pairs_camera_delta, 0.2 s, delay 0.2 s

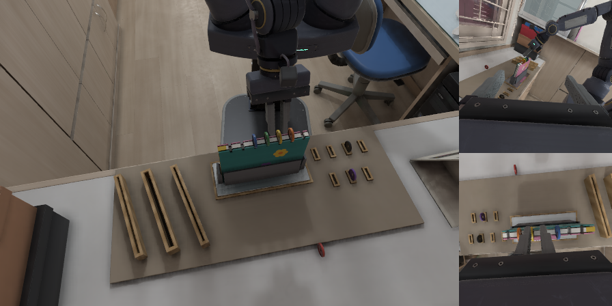R 101 -53 574, 11 80 59, -98 18 -5, 16. L 488 -325 578, -89 44 -14, -46 -87 19, 110. Camera 684, -4 -52 -85

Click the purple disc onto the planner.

R: position x=+106 y=+3 z=-6 rotation rx=+0.4 ry=-0.7 rz=+0.0 | L: position x=+1 y=+1 z=+0 rotation rx=+0.0 ry=+0.0 rz=+0.0
